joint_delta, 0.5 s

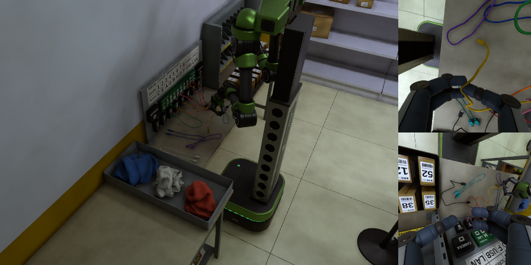R joints 39 -17 142 -1 -108 -137, 300 -322 314, 10 46 -88, -24 87 43, 22, tips 0 -20 129, 12 19 131, -12 19 131. L joints -51 -27 115 -34 -67 -114, 278 61 116, -2 -4 -100, 99 13 -2, 0, tips 0 4 128, 12 -5 129, -12 -4 130. Torso joints 760. Base. Camera -432 1627 1490, 35 -66 -67, -88 -48 1

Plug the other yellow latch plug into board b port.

R500500500500500500501t500500500i500500500m500500500 L417617285456516651501t500491494i500507496m500507496 B500500500
